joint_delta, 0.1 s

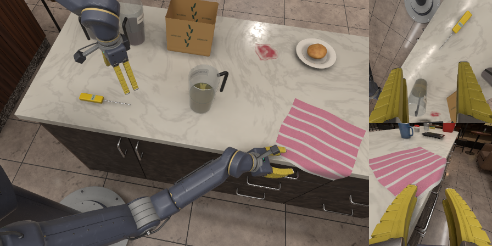R joints 36 11 8 65 -12 -49 -135, 840 -519 22, 77 -50 -40, -55 -84 -1, 61. L joints 103 22 -96 102 -109 102 -141, 543 31 249, -1 -4 -100, 15 99 -4, 110. Camera 347 -480 922, 32 33 -89, 75 -66 2

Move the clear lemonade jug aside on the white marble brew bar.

R499500498497499498498499 L486502501498530455521500
